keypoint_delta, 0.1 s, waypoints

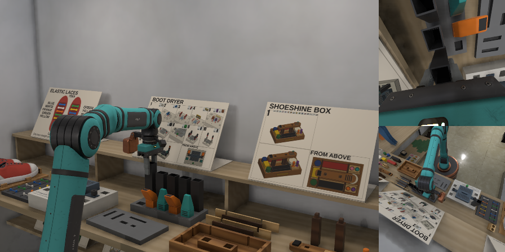R -164 527 1699, 0 100 0, -57 0 -82, 33. Camera 1461, 0 19 98, 100 0 0

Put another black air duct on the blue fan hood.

R492438502493500490505499506
